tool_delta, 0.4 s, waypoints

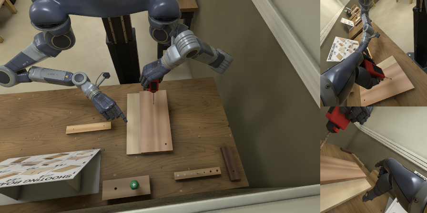R -166 697 304, 47 77 -44, 56 -64 -52, 71, tips 16 -12 123, 15 105 124, 6 43 74, -10 40 66, -21 39 59. L -17 586 428, 0 100 2, 99 0 11, 35, tips 15 -20 124, 20 -70 125, 4 -71 125, -12 -69 121, -27 -85 110. Base. Camera 819, 2 89 46, 100 -2 0

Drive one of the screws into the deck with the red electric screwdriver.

R500500500t500500500i500500500m500500500r500500500l500500499 L499501507500500500485t503455481i500527490m501514495r501508498l500500500 B500500500
